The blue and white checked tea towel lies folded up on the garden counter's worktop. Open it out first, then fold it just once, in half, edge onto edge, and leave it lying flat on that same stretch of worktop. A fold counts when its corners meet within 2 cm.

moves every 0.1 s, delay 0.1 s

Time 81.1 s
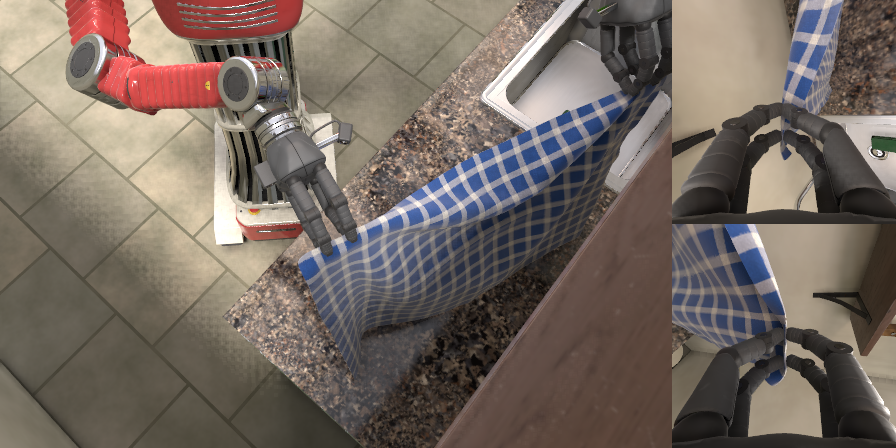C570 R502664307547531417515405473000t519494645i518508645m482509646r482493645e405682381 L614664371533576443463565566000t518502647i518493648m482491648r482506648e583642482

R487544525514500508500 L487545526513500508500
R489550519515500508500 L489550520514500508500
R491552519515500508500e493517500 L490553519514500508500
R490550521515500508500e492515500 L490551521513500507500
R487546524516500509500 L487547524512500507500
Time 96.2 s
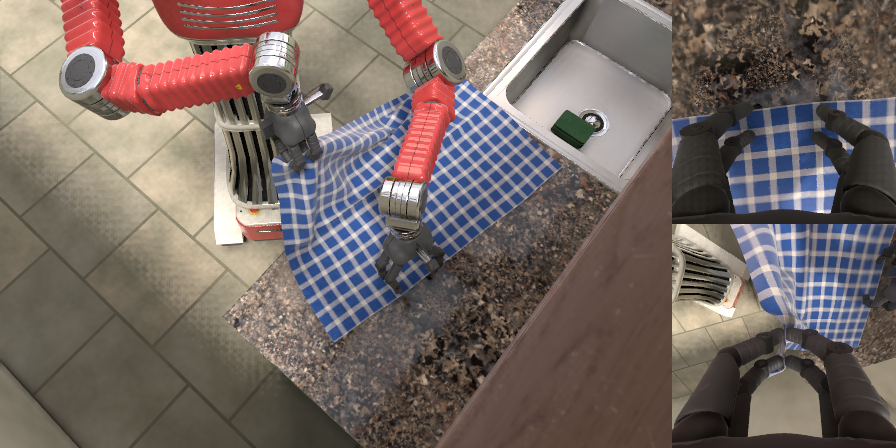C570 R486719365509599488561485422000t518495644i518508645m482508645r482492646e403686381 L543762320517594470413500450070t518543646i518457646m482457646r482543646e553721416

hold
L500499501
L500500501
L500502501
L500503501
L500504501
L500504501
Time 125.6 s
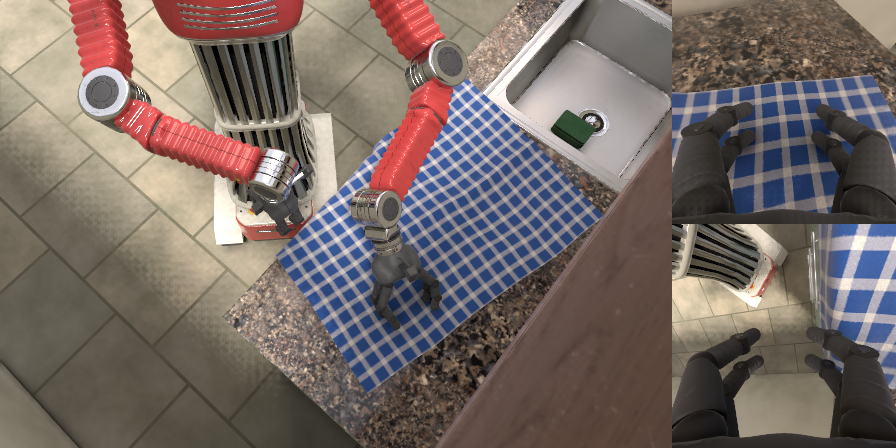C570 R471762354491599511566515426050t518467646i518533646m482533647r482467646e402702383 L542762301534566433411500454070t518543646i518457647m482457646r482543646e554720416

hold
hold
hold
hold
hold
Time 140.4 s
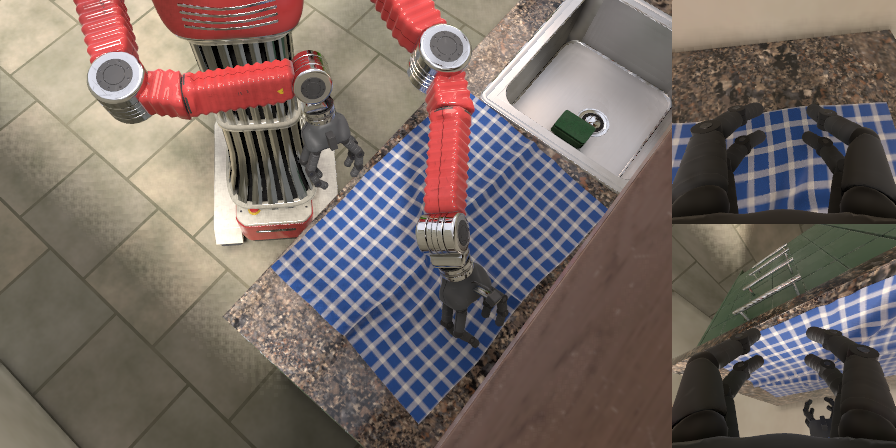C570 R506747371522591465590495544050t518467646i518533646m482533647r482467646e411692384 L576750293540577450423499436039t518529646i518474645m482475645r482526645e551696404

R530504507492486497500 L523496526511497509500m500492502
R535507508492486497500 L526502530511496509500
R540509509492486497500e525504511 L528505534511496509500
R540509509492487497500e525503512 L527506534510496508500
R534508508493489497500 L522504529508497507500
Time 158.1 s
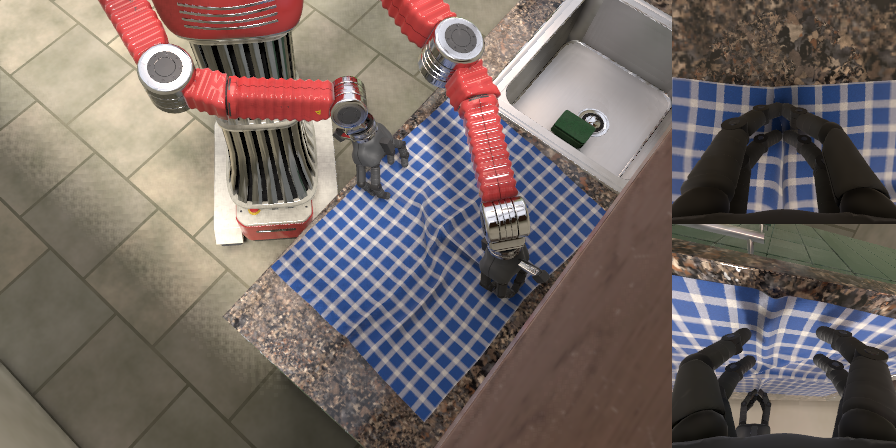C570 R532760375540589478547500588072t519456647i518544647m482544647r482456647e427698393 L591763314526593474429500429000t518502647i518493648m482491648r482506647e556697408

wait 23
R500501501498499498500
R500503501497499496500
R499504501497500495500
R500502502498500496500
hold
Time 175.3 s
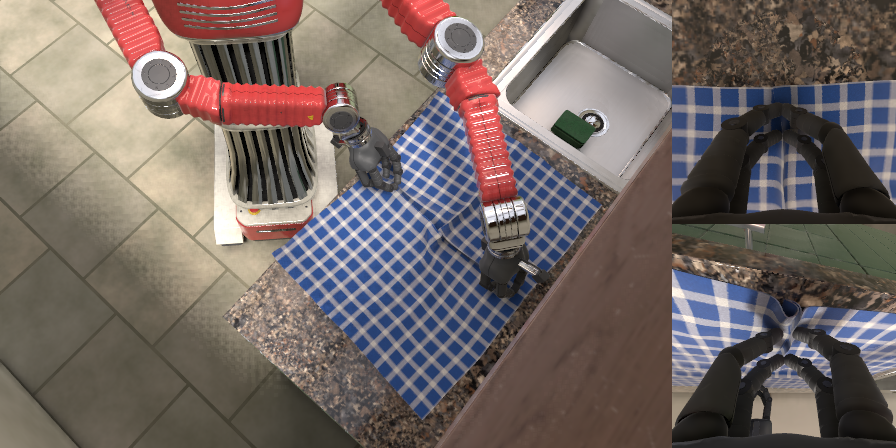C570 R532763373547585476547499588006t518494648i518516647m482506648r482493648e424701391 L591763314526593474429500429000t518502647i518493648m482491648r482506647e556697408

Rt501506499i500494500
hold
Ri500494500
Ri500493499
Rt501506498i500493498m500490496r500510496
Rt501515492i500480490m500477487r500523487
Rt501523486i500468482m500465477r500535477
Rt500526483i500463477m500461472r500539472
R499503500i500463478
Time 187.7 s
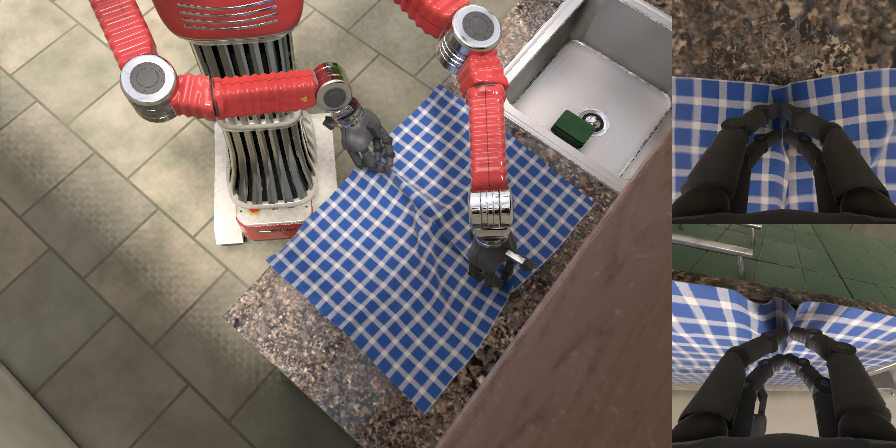C570 R527760384546585476547499588000t518498647i518513647m482505649r482495648e419701389 L585762320526593474429500429000t518502647i518493648m482491648r482506647e566698417

R496503513 L492499508
R497501509 L494499506
R498500505 L497498504
R499499502
hold
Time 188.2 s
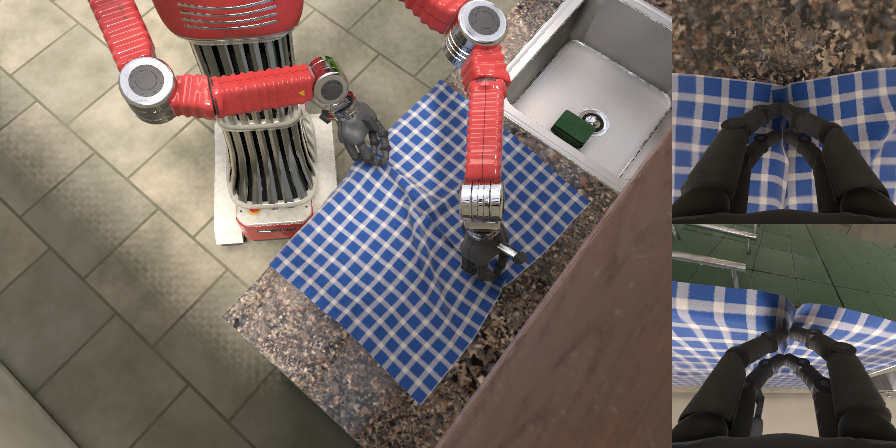C570 R526761387546585476547499588000t518498647i518513647m482505649r482495648e418702389 L582762322526593474429500429000t518502647i518493648m482491648r482506647e568698419

hold
hold
hold
hold
R500498501
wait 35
R500497501t500510494i500483493m500481490r500519490
R499495502t500494499i500498497m500499496r500501496
R498490503t500476501i500519500m500525499r500475499e499493498
R496485504t500465501i500530500m500536499r500468499e497489496
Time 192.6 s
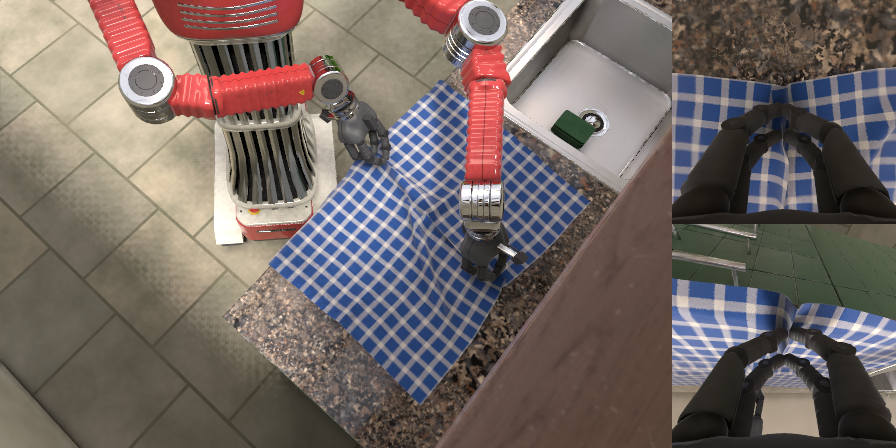C570 R526760388546585476547499588000t518497647i518513646m482505648r482494648e418701388 L582762322526593474429500429000t518502647i518493648m482491648r482506647e568698419

R494481505501501498500i500529501m500535500r500466500
R493482505502502496500t500480499m500521499
R491488505505505493500
R490494505507507490500t500495499
R490498505509509487500
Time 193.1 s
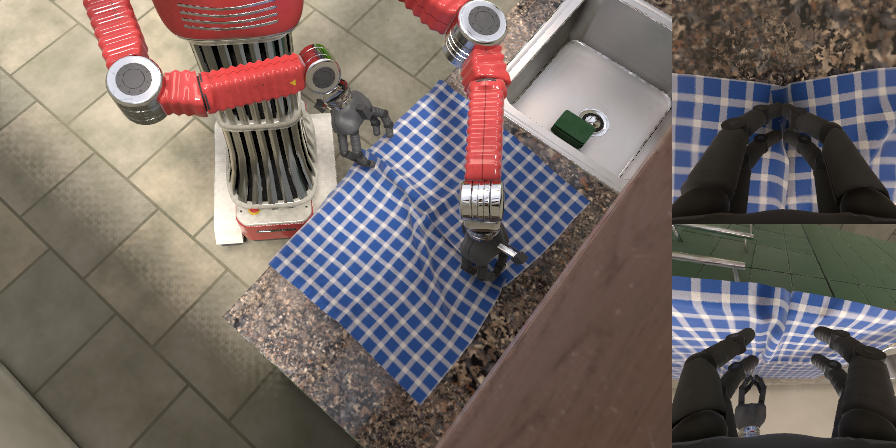C570 R522753390551583478551491586068t518458647i518542646m482542647r482458647e411700385 L582762322526593474429500429000t518502647i518493648m482491648r482506647e568698419

R490498504509509487500r500499500
R490499505509509487500
R490498505508508486500
R490499505508508487500
R490499504508509487500
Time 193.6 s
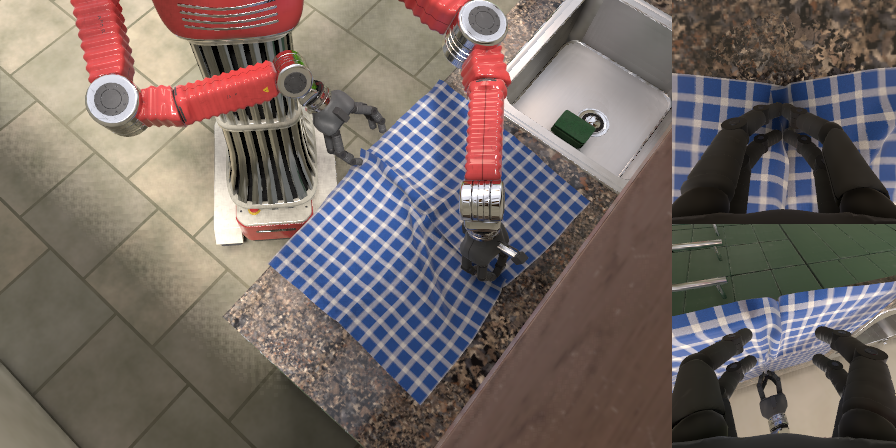C570 R518752392565574481558468575070t518457647i518543646m482543647r482457647e400710385 L582762322526593474429500429000t518502647i518493648m482491648r482506647e568698419

R490499505509509487500
R490499505508508487500
R491499505508508486500
R491501505509509486500
R492503505509509487500
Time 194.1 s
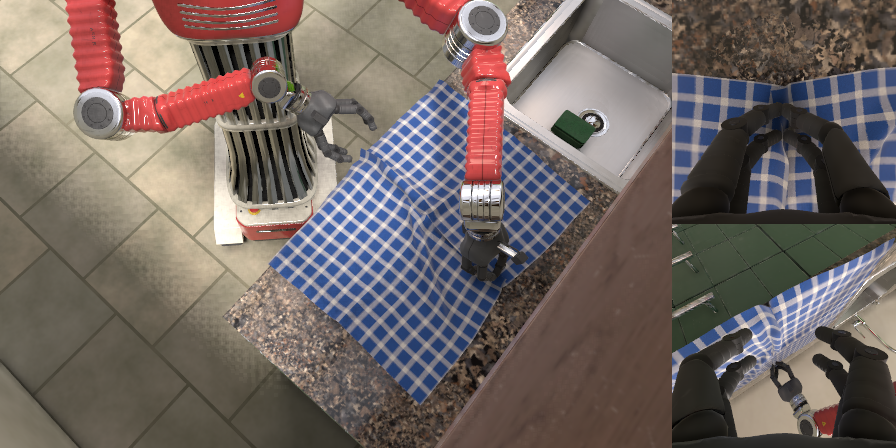C570 R513752394579558480558442558070t518457647i518543646m482543647r482457647e386728392 L582762322526593474429500429000t518502647i518493648m482491648r482506647e568698419

R492505505508509487500
R492506504508509487500
R493507505508509486500
R493507504508509486500
R494507505508508487500
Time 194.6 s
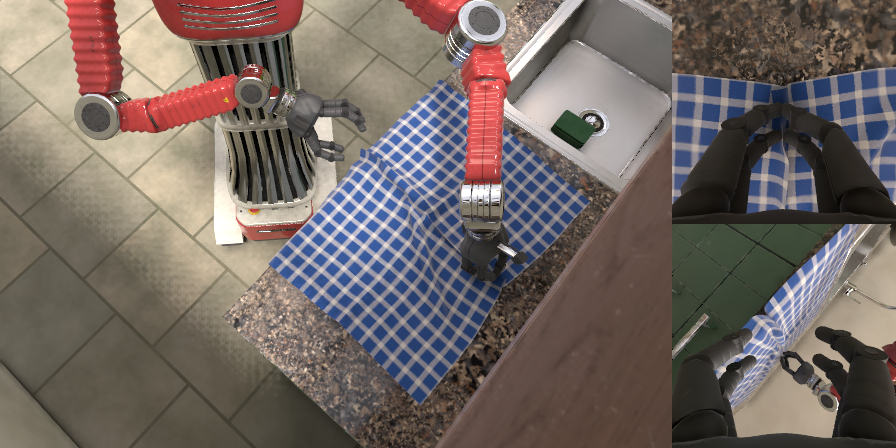C570 R510754395586545476551424540070t518457647i518543646m482543647r482457647e379742402 L582762322526593474429500429000t518502647i518493648m482491648r482506647e568698419

R493506505508508487500
R493506505508509486500
R493507505509509486500
R493508505509509487500
R494509503508509487500
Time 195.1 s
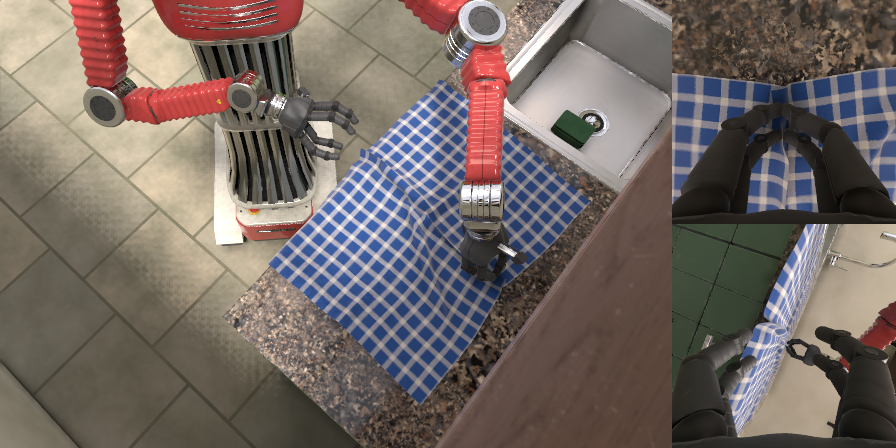C570 R506758397591527467534408518070t518457647i518543646m482543647r482457647e373760427 L582762322526593474429500429000t518502647i518493648m482491648r482506647e568698419

R496511501508509487500
R498513499508509487500
R498514498508509487500
R499512499506507489500
R499509499505506492500
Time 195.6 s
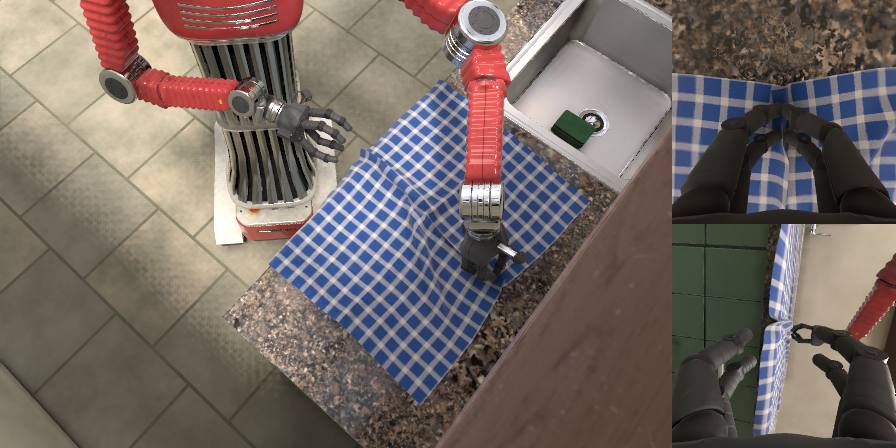C570 R505764397589514457516401501070t518457647i518543646m482543647r482457647e375768446 L582762322526593474429500429000t518502647i518493648m482491648r482506647e568698419

hold
R499501500
R500499501500500499500
R500499501
hold
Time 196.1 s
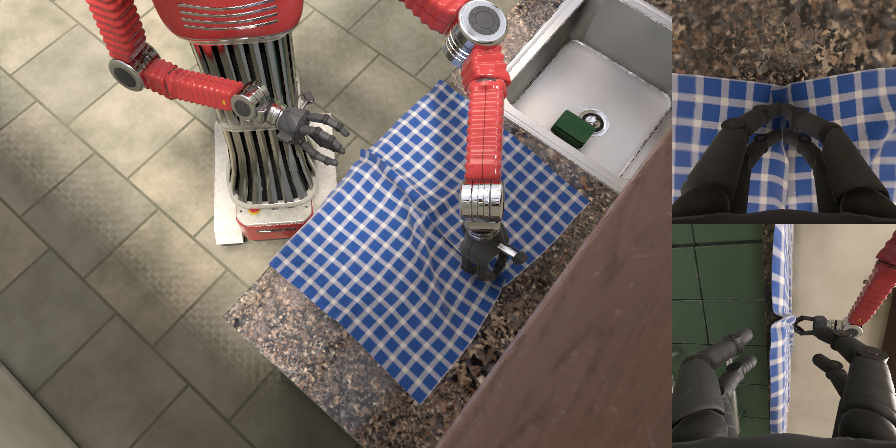C570 R504767396588509453508400496070t518457647i518543646m482543647r482457647e377769455 L582762322526593474429500429000t518502647i518493648m482491648r482506647e568698419

hold
Rt500498500i500502500m500502500r500498500
Rt500491502i500509502m500509502r500491502
Rt500483502i500520502m500520502r500480502
Rt500475501i500525501m500523501r500477501
Rt500480499i500522498m500522498r500478498
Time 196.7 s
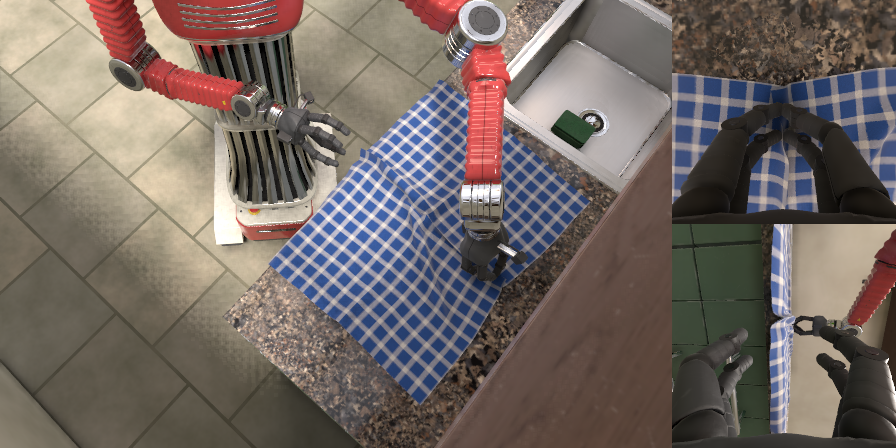C570 R504766396588509453508400496088t518448648i518552648m482552649r482448649e377769455 L582762322526593474429500429000t518502647i518493648m482491648r482506647e568698419

hold
Rt500493498
hold
Rt500498499
Rr500499500
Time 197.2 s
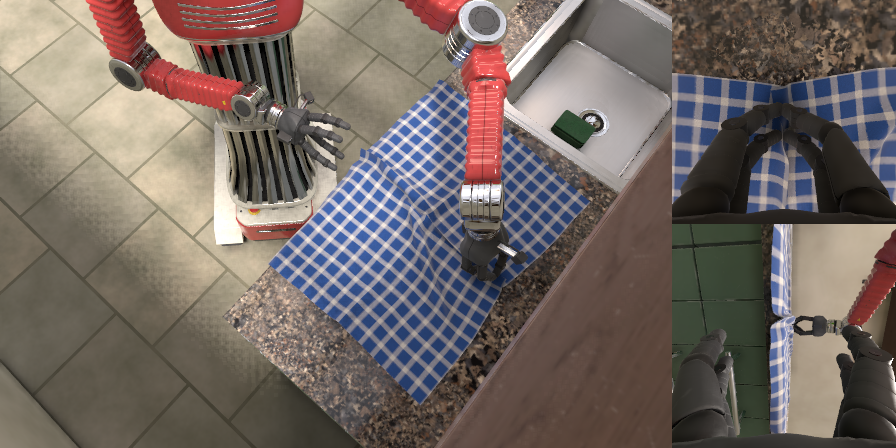C570 R504766396588509453508400496126t518425647i518573647m482573647r482427647e377769455 L582762322526593474429500429000t518502647i518493648m482491648r482506647e568698419

hold
hold
hold
hold
hold
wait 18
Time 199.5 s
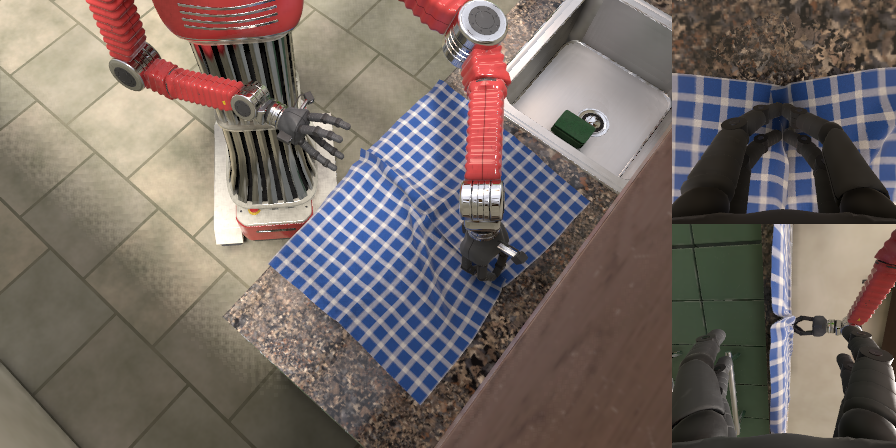C570 R504766396588509453508400496126t518426646i518573646m482574647r482426647e377769455 L582762322526593474429500429000t518502647i518493648m482491648r482506647e568698419

hold
hold
hold
hold
hold
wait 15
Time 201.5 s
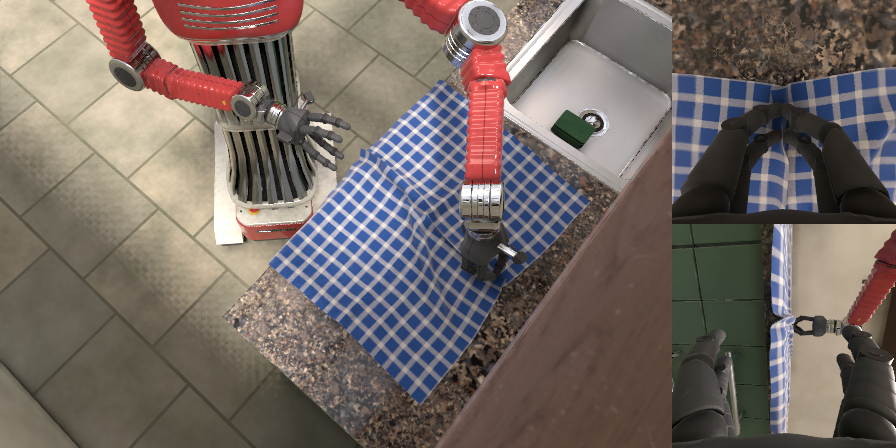C570 R504766396588509453508400496126t518426646i518573646m482574647r482426647e377769455 L582762322526593474429500429000t518502647i518493648m482491648r482506647e568698419

R500500499t500503500i500497500m500498500r500503500
R501501496t500507500i500493500m500494500r500507500
R502502495499500499500t500510500i500490500m500491500r500509500
R502502495t500511500i500490500m500490500r500510500
R501503495t500509500i500490500m500490500r500510500
R501502495500500499500t500507500i500490500m500489500r500511500
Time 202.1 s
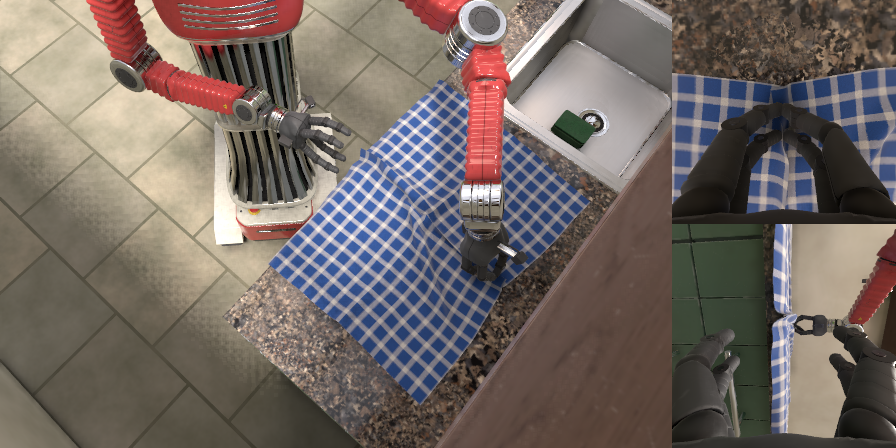C570 R505768394588508453507400497105t518440647i518560647m482561647r482439647e378769454 L582762322526593474429500429000t518502647i518493648m482491648r482506647e568698419

R502502495t500505500i500489500m500490500r500511500
R502502495499500499500t500505500i500488500m500490500r500511500
R501502494t500506500i500488500m500489500r500511500
R501502495499500499500t500507500i500488500m500489500r500511500
R501500497t500508500i500489500m500489500r500511500
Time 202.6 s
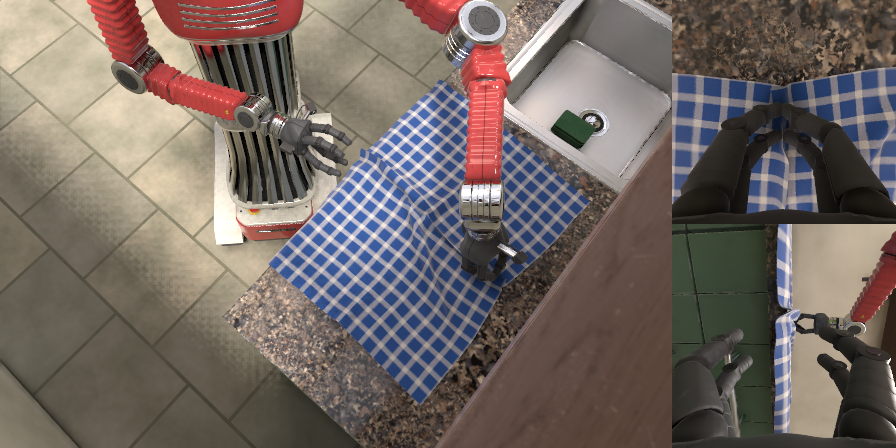C570 R506770391588506453505400498079t518449647i518544647m482545647r482455647e379769452 L582762322526593474429500429000t518502647i518493648m482491648r482506647e568698419

Rt500508500i500495500m500489500r500511500
Rt500509500i500495500m500495500r500505500
Rt500509500i500496500m500495500r500505500
Rt500509500
Rt500505500
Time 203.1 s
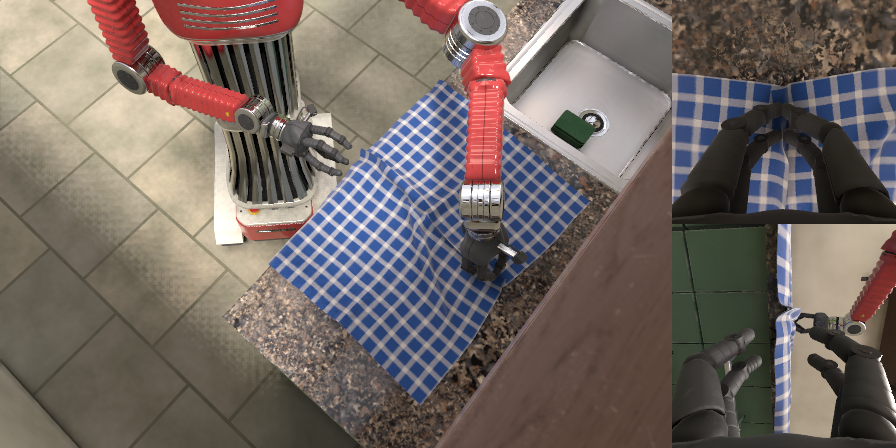C570 R506770390588505453505400498057t518462647i518535647m482536647r482465647e380769452 L582762322526593474429500429000t518502647i518493648m482491648r482506647e568698419

Rt500483500i500514501r500497500
Rt500488501i500514500
Rt500483499i500514500
Rt500480496i500513499
Rt500478495
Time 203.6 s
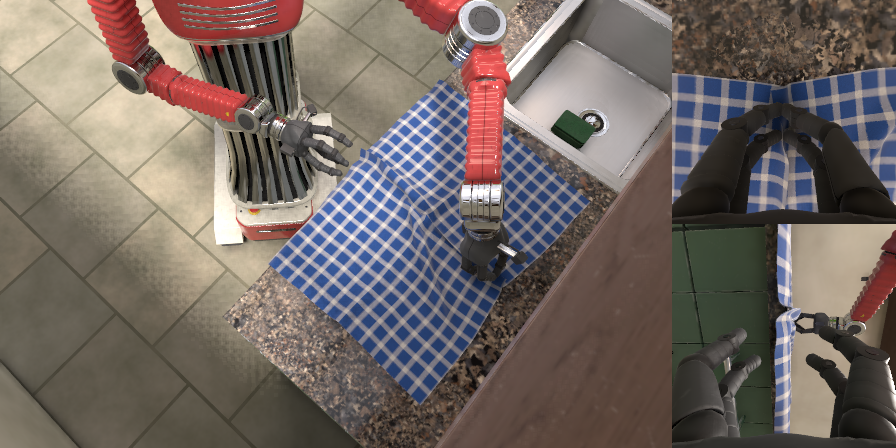C570 R506770390588505453505400498090t518444646i518550647m482535647r482463647e380769452 L582762322526593474429500429000t518502647i518493648m482491648r482506647e568698419

Rt500483496i500508500
Rt500489498i500506500
Rt500493498i500505500
Rt500493499i500505500
Rt500493498i500505500
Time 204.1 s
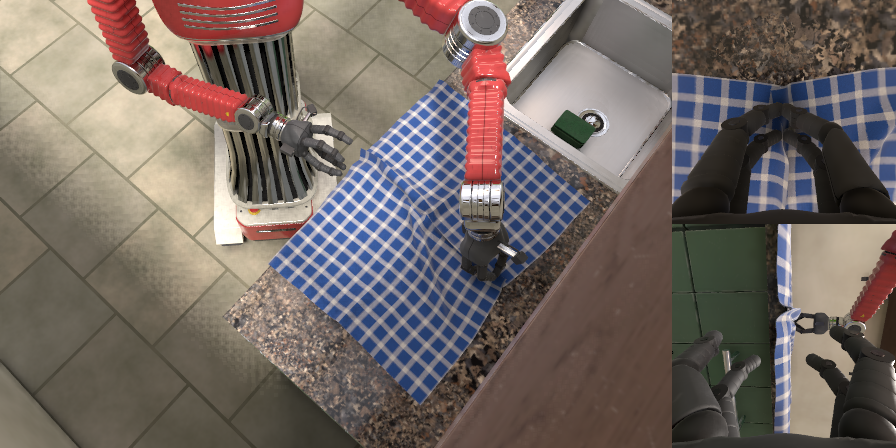C570 R506770390588505453505400498122t518423642i518561647m482535647r482462647e380769452 L582762322526593474429500429000t518502647i518493648m482491648r482506647e568698419

Rt500494499i500505500
Rt500493498i500505500
Rt500494498i500505500
Rt500493497i500505500
Rt500493496i500505499
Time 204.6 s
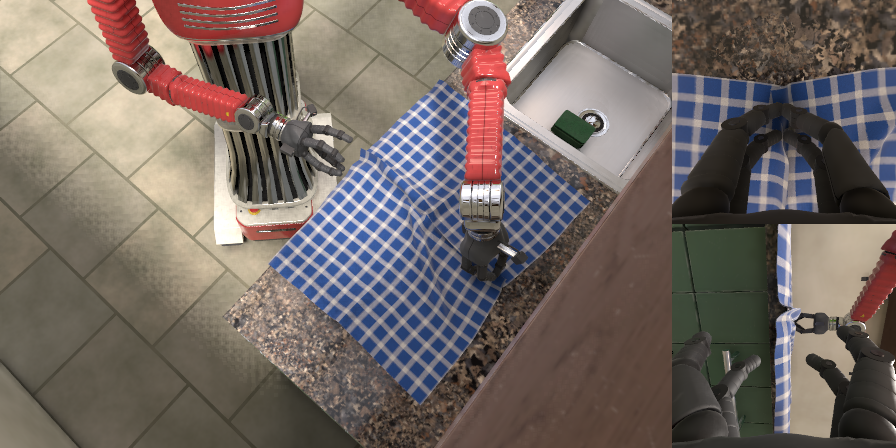C570 R506770390588505453505400498126t518413639i518568647m482535647r482462647e380769452 L582762322526593474429500429000t518502647i518493648m482491648r482506647e568698419

Rt500493496i500506498
Rt500494496i500506498
Rt500495497
Rt500496497i500504499
Rt500497498i500503500
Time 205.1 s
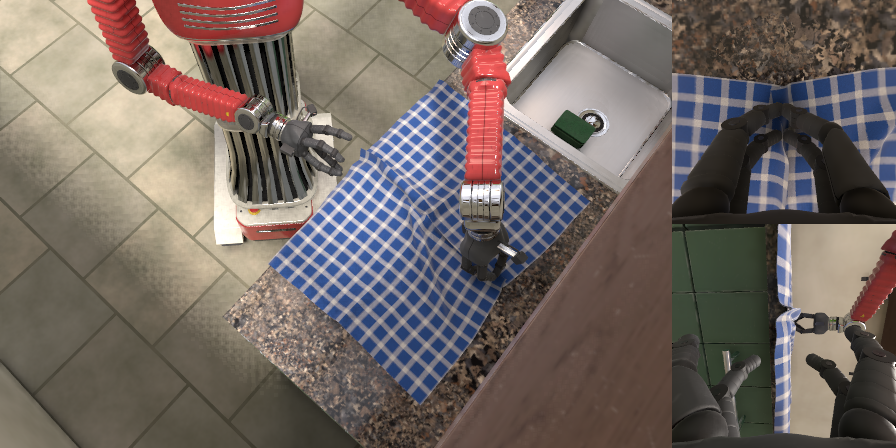C570 R506770390588505453505400498126t518403633i518576645m482535647r482462647e380769452 L582762322526593474429500429000t518502647i518493648m482491648r482506647e568698419

Rt500497497i500503499
hold
Rt500498499
Rt501500500
Rt500499499
Rt500499499
Rt500499499
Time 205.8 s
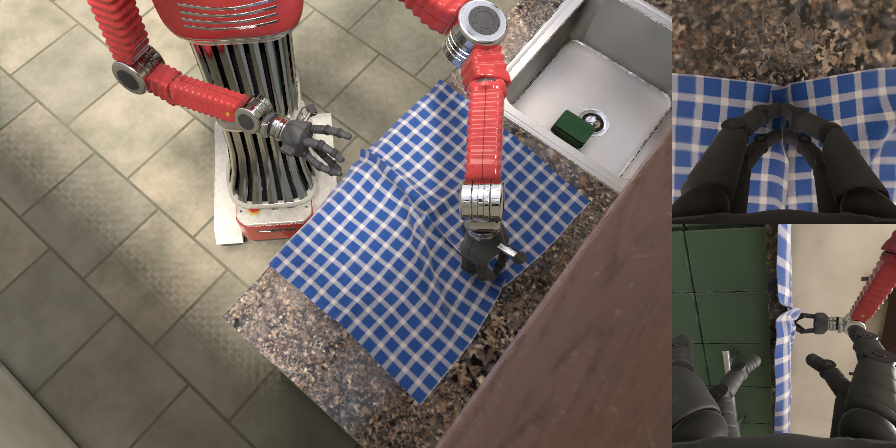C570 R506770390588505453505400498126t518399630i518579644m482535647r482462647e380769452 L582762322526593474429500429000t518502647i518493648m482491648r482507647e568698419

hold
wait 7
R502499502
R504499504500499500500
R506499507500497500500
R507499508500496500500
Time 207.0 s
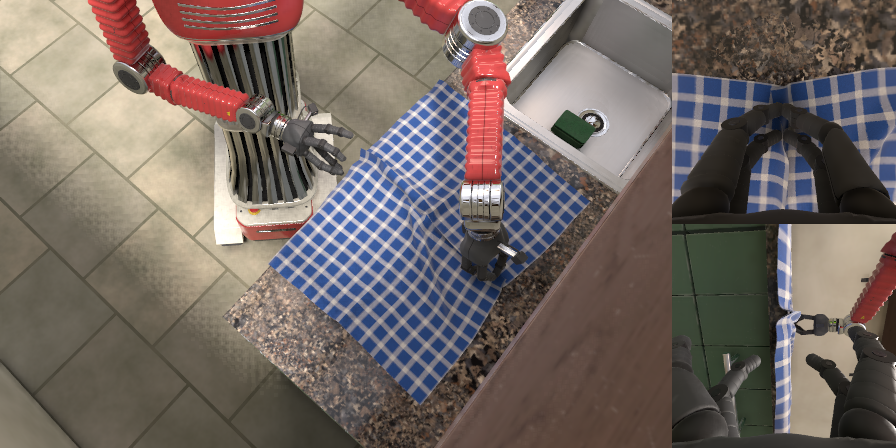C570 R508770392589505455505400498126t518399630i518579644m482535647r482462647e380769452 L582762322526593474429500429000t518502647i518493648m482491648r482507647e568698419

R507500509500496500500
R508499509500496500500
R508499509500497500500
R508499509500497500500
R507499508500497500500
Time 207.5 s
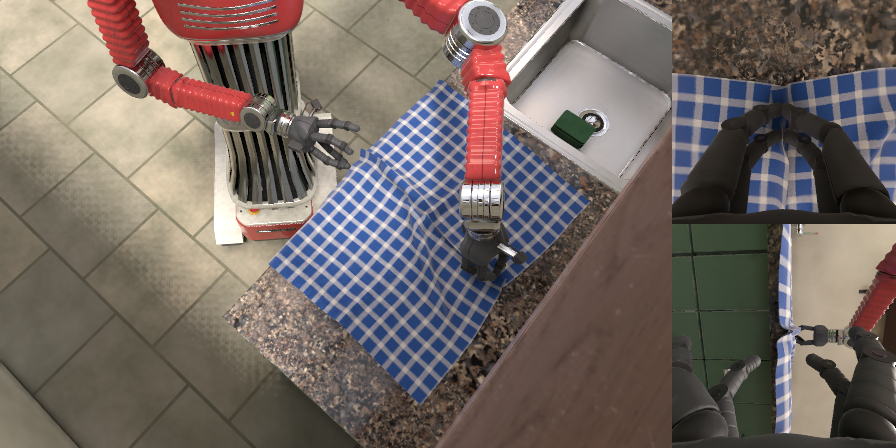C570 R512770397592505460505400498126t518399630i518579644m482535647r482462647e381768449 L582762322526593474429500429000t518502647i518493648m482491648r482507647e568698419

R505499505
R503499503500499500500
R501499502500499500500
hold
hold
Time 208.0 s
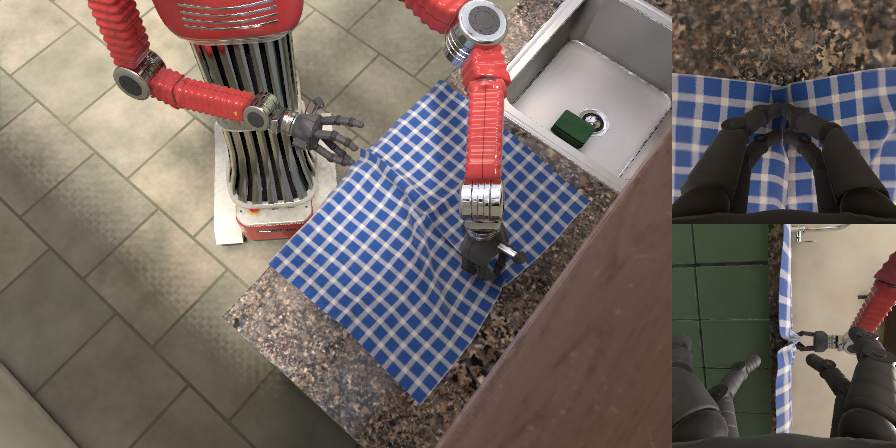C570 R513770398593505463505400498126t518399630i518579644m482535647r482462647e381768448 L582762322526593474429500429000t518502647i518493648m482491648r482507647e568698419

hold
hold
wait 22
R505498497
R509498493
R512497492
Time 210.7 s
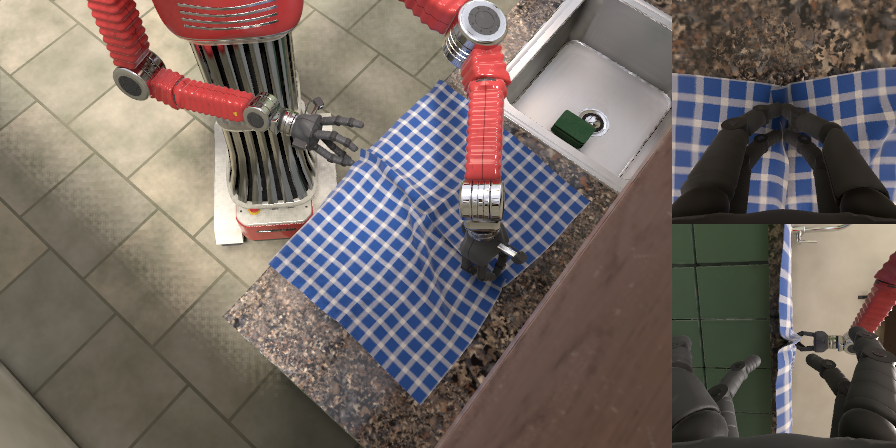C570 R514770397593505463505400498126t518399630i518579644m482535647r482462647e382768447 L582762322526593474429500429000t518502647i518493648m482491648r482507648e568698419

R512497492
R510497494
R507498495
hold
hold
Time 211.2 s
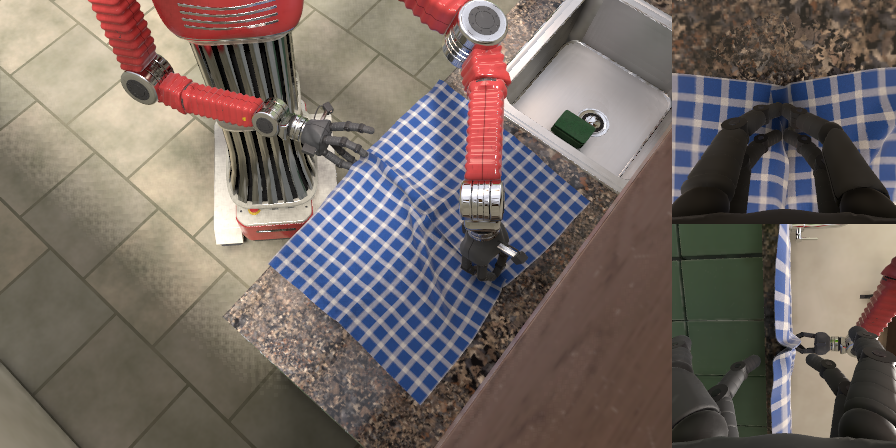C570 R519769393593505463505400498126t518399630i518579644m482535647r482462647e388767443 L582762322526593474429500429000t518502647i518493648m482491648r482507648e568698419

hold
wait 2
Rm500491499r500508499
Rm500493501r500507501
Rm500486497r500514497
Rm500486496r500514497
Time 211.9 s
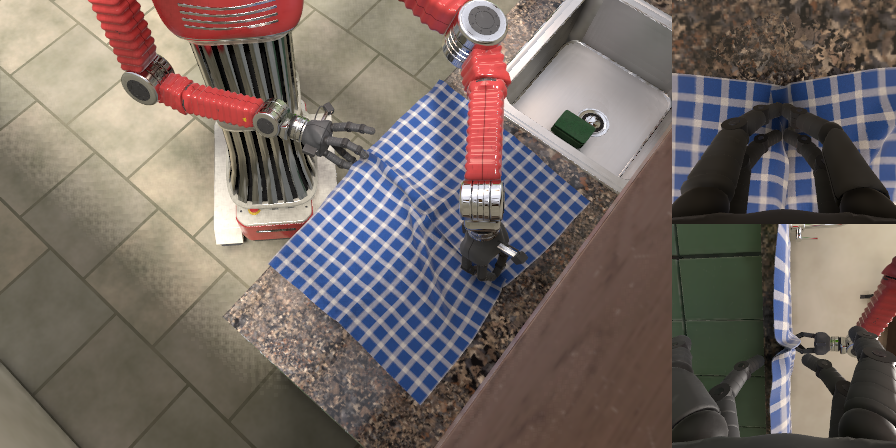C570 R519769393593505463505400498126t518399630i518579644m482527647r482470647e387767443 L582762322526593474429500429000t518502647i518493648m482491648r482507648e568698419

Rm500486496r500514496
Rm500487495r500513496
Rt500500501m500487495r500513495
Rm500488494r500512495
Rt500499499m500488494r500512494
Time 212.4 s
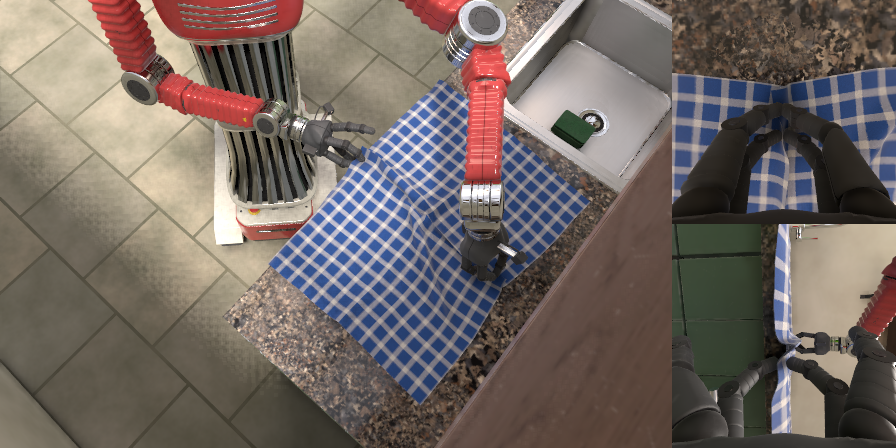C570 R519769393593505463505400498126t518398630i518579644m482507640r482490640e387767443 L582762322526593474429500429000t518502647i518493648m482491648r482507648e568698419

Rt500498498m500488493r500512494
hold
Rt500498498r500512494
hold
Rt500499499
Rt500499499
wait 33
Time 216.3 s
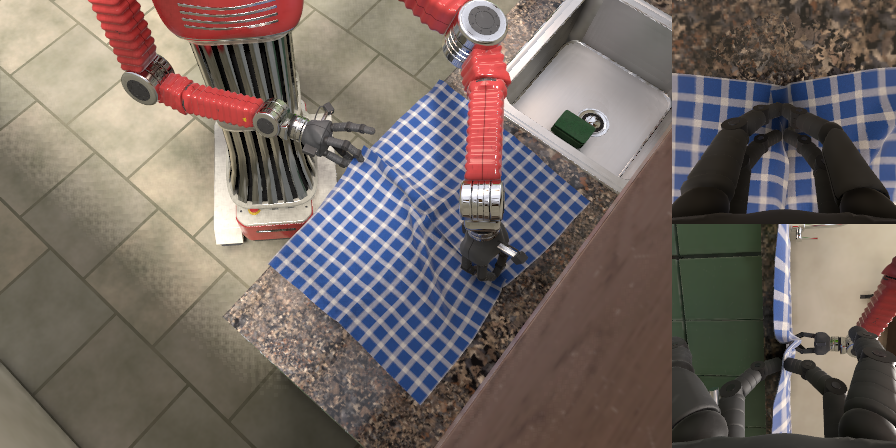C570 R519769393593505463505400498126t518395627i518579644m482506639r482491639e387767443 L582762322526593474429500429000t518502647i518493648m482491648r482507648e568698419

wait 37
R501494501 L501495501
R502488502 L503490502
R503480503500499501500 L505483503499499499500
R503474504 L506478504499498499500
R504468504500499501500 L507473504499497499500
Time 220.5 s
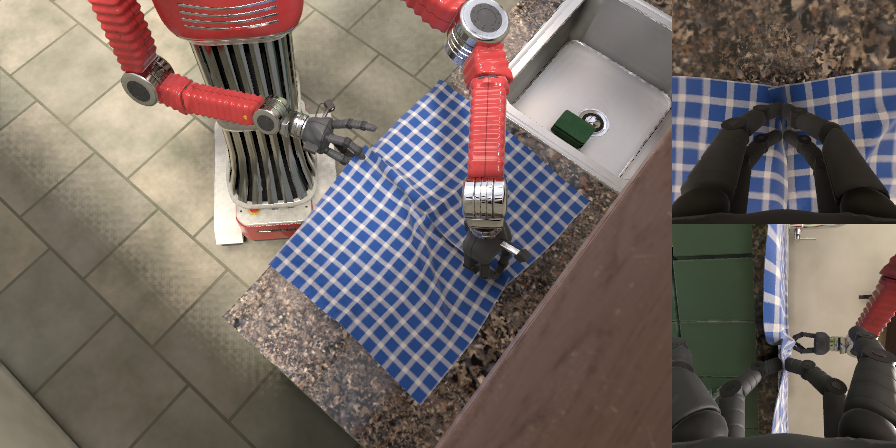C570 R520765394593506463505400498126t518395627i518579644m482506639r482491639e388766441 L583759323527593474430500429000t518502647i518493648m482491648r482507648e569697420

R505463505e503493483 L508469505499497499500
R505460505500499501500e505491480 L509467506499497499500
R505460505501499501500 L510466506
R505460506501499501500 L509467505499498499500
R506460505500499501500 L509467505499497499500
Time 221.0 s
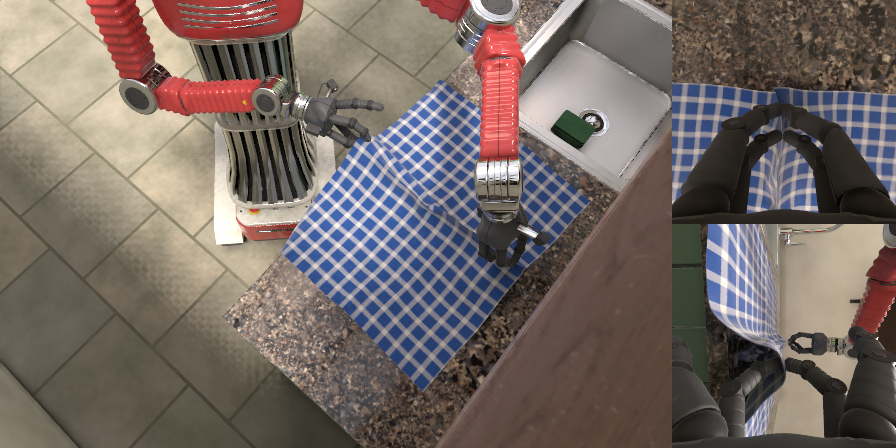C570 R522748396593508464507400498126t518395627i518579644m482506639r482491639e390763433 L588744325529592474433500426000t518502647i518493648m482491648r482507648e572691423

R505466505500499501500 L508472505
R503476503 L505480503500498499500
R501486502 L503489502
L501495501
hold
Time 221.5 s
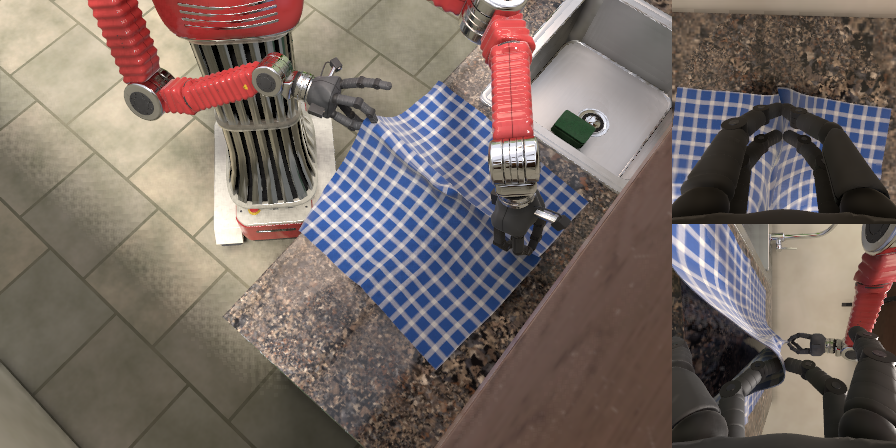C570 R524734398593509465509400497126t518395627i518579644m482506639r482491639e394760427 L591733327532591474436500423000t518502647i518493648m482491648r482507648e574686424

hold
hold
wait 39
R501497501 L500497501
R503491502500499500500 L503491503499500499500
R506483504500499501500 L507482506498500499500
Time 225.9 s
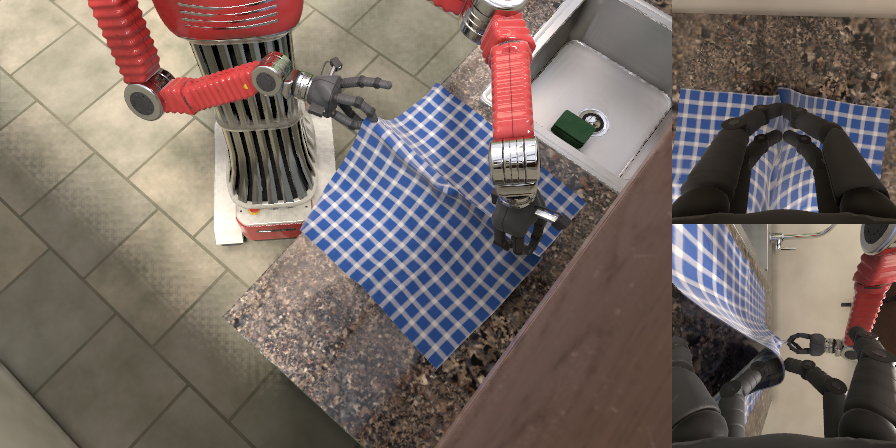C570 R525732398594509466509400497126t518395627i518579644m482506639r482491639e395759427 L592732327532591474436501423000t518502647i518493648m482491648r482507648e574686424

R510472506500499501500 L513472509497500498500
R514464508501499502500 L517464512497500497500
R516459508501498502500 L519460513497500496500
R516460508e527480481 L518460513497500496500
R515461507500498502500e526476478 L518461512497500496500
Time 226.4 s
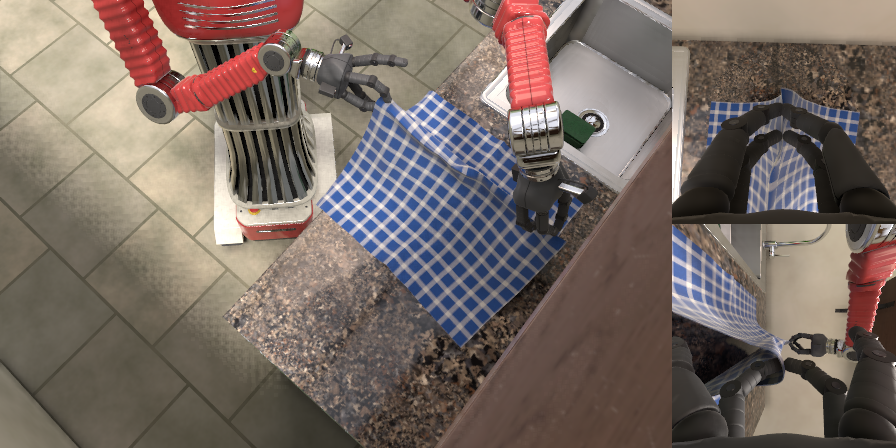C570 R532716401594512468511401496126t518395627i518579644m482506639r482491639e407752419 L600715332537588469436500424000t518502647i518493648m482491648r482507648e579681431

R515461508e523469471 L518460512497500496500
R515460508501498502500e521461466 L518460513497500496500
R515459508e521458468 L518460513497500496500
R515460508501499502500e521455472 L518460513497500496500
R515462508501499502500e518453473 L518462512497500497500
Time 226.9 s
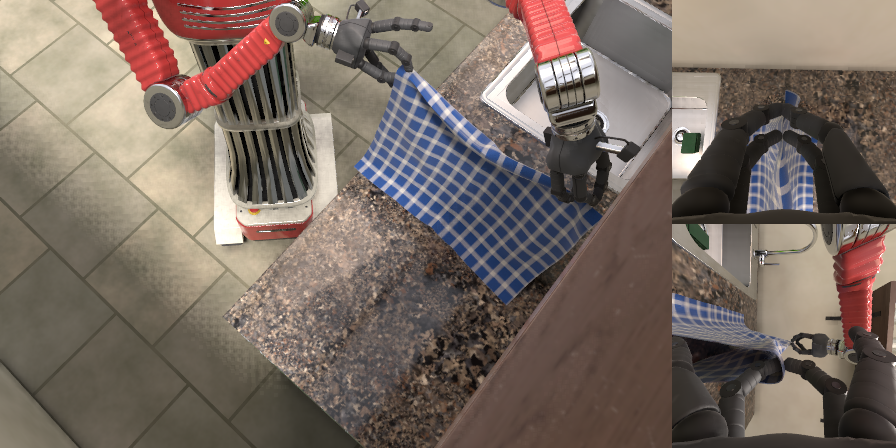C570 R539696405594515471515401496126t518395627i518579644m482506639r482491639e418733405 L609695338543583464435501424000t518502647i518493648m482491648r482507648e581675436

R514464508500498502500e515453475 L516464511497500497500
R511472506e510460481 L513472509498500497500
R508478504500499501500e507469487 L510478507498500498500
R505483504e505477492 L507483506498500498500
R502491503e502489496 L504491504
